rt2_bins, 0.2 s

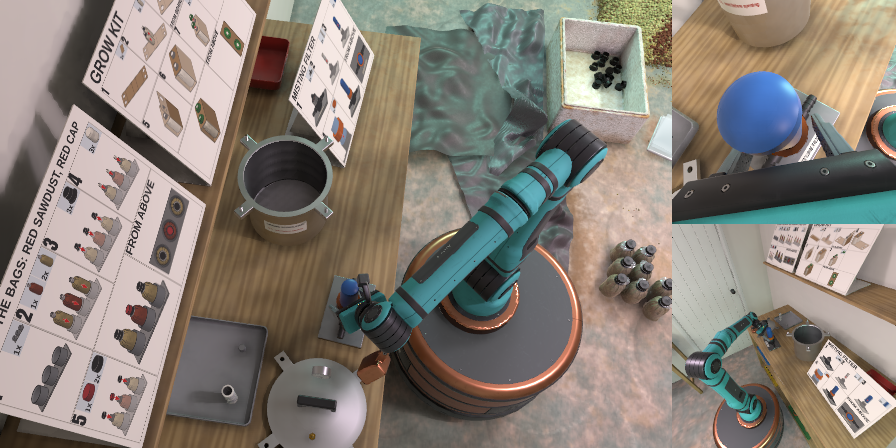R 342 386 81, 54 -31 -78, -50 -86 -1, 74. Base. Camera 136 876 1546, 20 -40 -89, -87 -49 2

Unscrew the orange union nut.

0 128 129 128 128 129 96 84 128 128 128
